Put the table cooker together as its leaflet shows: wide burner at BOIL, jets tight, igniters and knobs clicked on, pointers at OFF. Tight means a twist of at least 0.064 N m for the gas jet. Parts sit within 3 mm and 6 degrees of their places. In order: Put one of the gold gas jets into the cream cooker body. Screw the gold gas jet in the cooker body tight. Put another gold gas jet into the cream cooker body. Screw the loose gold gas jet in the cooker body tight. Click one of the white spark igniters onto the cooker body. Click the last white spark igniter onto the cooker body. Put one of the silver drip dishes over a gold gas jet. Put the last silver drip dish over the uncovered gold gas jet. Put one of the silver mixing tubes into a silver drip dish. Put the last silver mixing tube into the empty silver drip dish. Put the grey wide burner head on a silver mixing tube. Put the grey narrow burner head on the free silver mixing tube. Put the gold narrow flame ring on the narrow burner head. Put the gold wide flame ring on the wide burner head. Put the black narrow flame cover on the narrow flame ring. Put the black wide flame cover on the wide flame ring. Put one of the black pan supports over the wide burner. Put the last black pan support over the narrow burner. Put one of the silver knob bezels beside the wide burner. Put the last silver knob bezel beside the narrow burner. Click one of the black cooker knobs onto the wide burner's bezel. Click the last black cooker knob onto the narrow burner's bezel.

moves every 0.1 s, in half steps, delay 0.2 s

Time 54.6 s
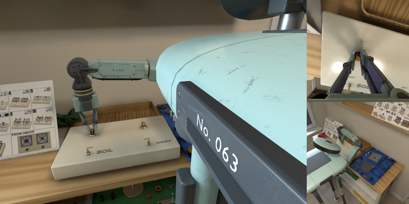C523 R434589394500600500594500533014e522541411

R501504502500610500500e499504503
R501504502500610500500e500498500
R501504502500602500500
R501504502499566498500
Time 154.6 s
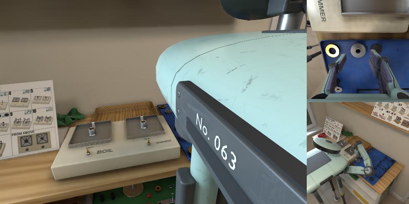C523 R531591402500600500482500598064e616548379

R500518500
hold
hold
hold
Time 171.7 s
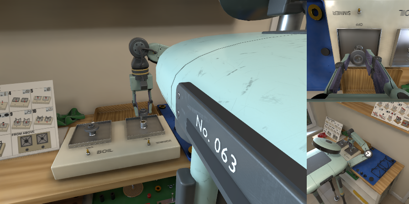C523 R486575404501600500402501481042e571544411

hold
hold
R499506503
R499512503
R500516500
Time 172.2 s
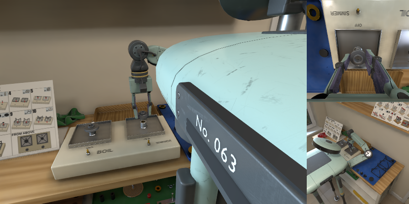C523 R486577404501600500402501481042e571545411

R500514500
R500514500
R500516500
R500516500
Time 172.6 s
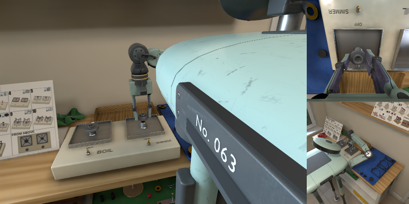C523 R486580404501600500402501482042e571546412

R500516500
R500514500
R500514500
R500512500
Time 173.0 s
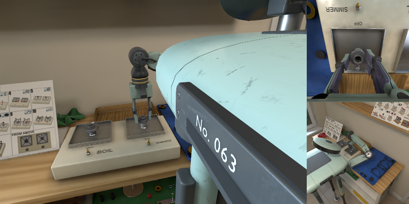C523 R486583404501600500402501482042e571548412

hold
hold
R500502500498500501515
R500502500498500501508
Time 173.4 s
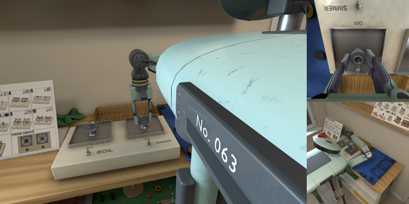C523 R486585404500600500402500482042e572549412

hold
hold
hold
hold
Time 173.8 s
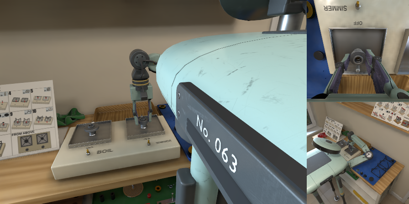C523 R486585404500600500402500482042e572549412

R500496500
R500484500
R501470502500502500465
R503456508502514499500
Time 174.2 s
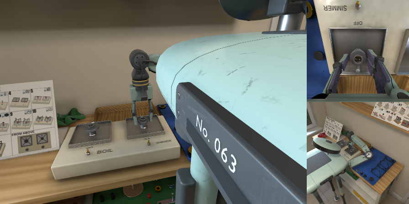C523 R486585404500600500402500482050e572549412

R507452517502532499500
R510470529500556500500
R513490540500576500500
R513500544500584500500
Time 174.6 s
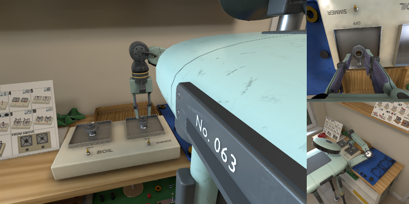C523 R486577406500600500400500492032e572544411

R515500543500584500500
R514500541501582502500
R513500544501584502500e511486488
R514500546500586500500e507496495
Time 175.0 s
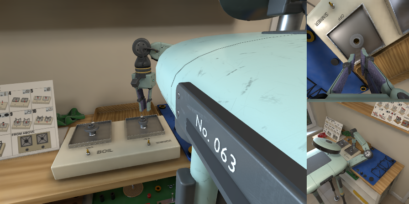C523 R489575414500600499413501549015e576538406

R514502546500584500500e503498498
R512502543502582499500e502506503
R512500543502584499500e502500499
R513500544500586500500e500500500
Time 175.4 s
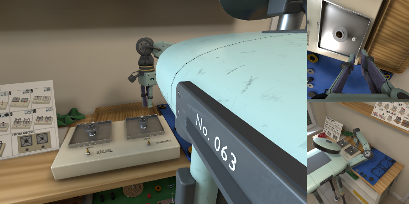C523 R492576424500600499457501590015e578536404

R514500546500586500500e501506502
R513500544502586499500e500498500
R513502544502586499500e498494497
R516504545503584501500e499506503
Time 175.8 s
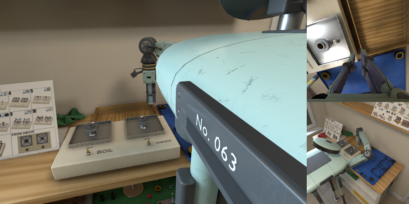C523 R495575433500600499518501598015e578537405

R518508548500586500500e499508503
R515508548500584500500e497494499
R516508545502586499500e496492498
R516508545502584499500e497510507
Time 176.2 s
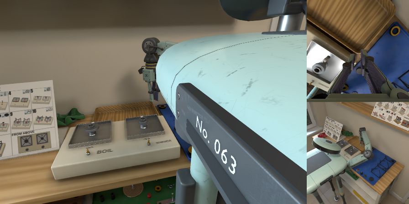C523 R498577443500600499572500570015e577537405

R518510548500584500500e496512508
R518510548500584500500e494500502
R519510545502584499500
R517508546502584499500
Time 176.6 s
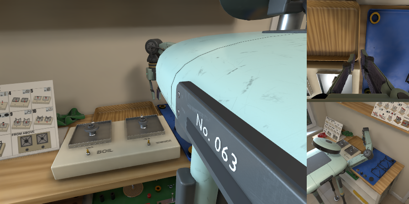C523 R502578453500600499599500514015e576538406

R518508548503586501500e491514511
R517510546503584501500e491520516
R517512546500584500500
R517508546500584500500
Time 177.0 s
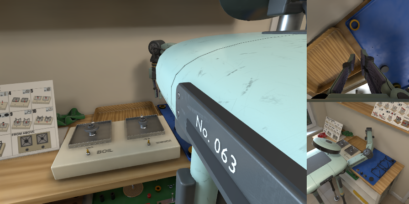C523 R505580463500600500589500454015e574538407

R517512546502582499500
R516524545502572499500
R515540540502560499500
R511560531500534500500
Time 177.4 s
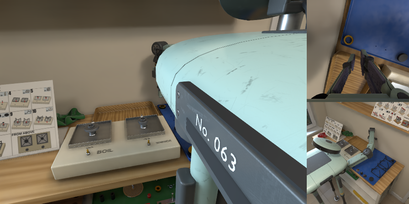C523 R509582473500600499546500411015e570539409

R506568520
R503556512
R503538508
hold
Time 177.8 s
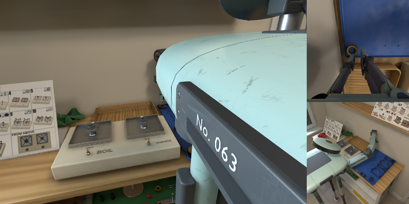C523 R512594479500600499519499402015e569543411

R500506500
hold
hold
R500504500
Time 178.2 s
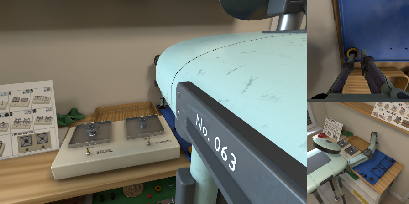C523 R512599480500600500520500402015e570546412

R500510500
R500516500
R500516500
R500516500
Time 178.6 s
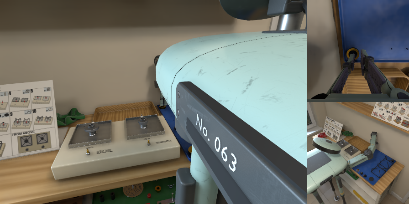C523 R512600480500600500520500402015e570546412

R500516500
R500518500
R500516500
hold
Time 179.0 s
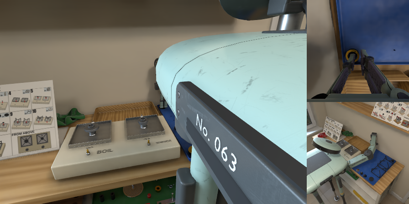C523 R512603480500600500520500402015e571547412

hold
R500500500500500500492
hold
R500500500
